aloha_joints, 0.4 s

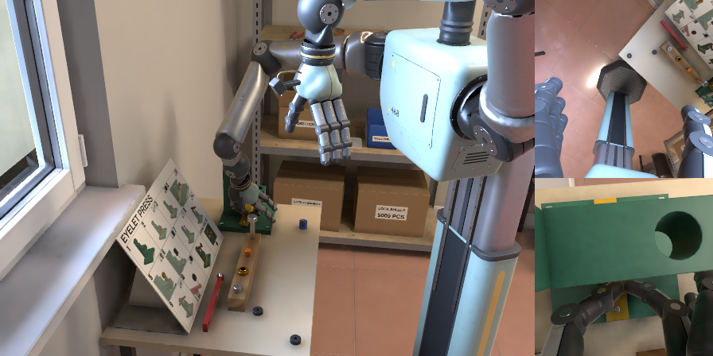R joints 82 49 -129 92 -69 -11 -19, 378 -447 48, -25 -33 -91, -90 43 8, 0, tips 0 -10 144, 23 79 145, 0 7 146, -23 79 145. L joints 151 28 -113 119 -71 49 -78, 402 111 543, 1 0 -100, 24 -97 0, 126, tips 0 76 145, 23 -74 147, 0 -74 147, -23 -74 147. Torso joints 823. Base. Camera 746 970 944, -26 -85 -47, -96 28 1
[2.627, 0.489, -1.972, 2.070, -1.243, 0.858, -1.361, 1.00, 0.000, 0.076, 0.145, 0.023, -0.074, 0.147, 0.000, -0.074, 0.147, -0.023, -0.074, 0.147, 1.429, 0.852, -2.254, 1.610, -1.209, -0.194, -0.328, 0.00, 0.000, -0.010, 0.144, 0.023, 0.079, 0.145, 0.000, 0.007, 0.146, -0.023, 0.079, 0.145, 0.823, 0.000, 0.000, 0.000]

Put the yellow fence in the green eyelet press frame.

[2.626, 0.489, -1.972, 2.070, -1.242, 0.857, -1.360, 1.00, 0.000, 0.076, 0.145, 0.023, -0.074, 0.147, 0.000, -0.074, 0.147, -0.023, -0.074, 0.147, 1.383, 0.855, -2.201, 1.585, -1.227, -0.216, -0.345, 0.00, 0.000, 0.013, 0.131, 0.023, 0.078, 0.145, 0.000, -0.027, 0.122, -0.023, 0.078, 0.145, 0.824, 0.000, 0.000, 0.000]
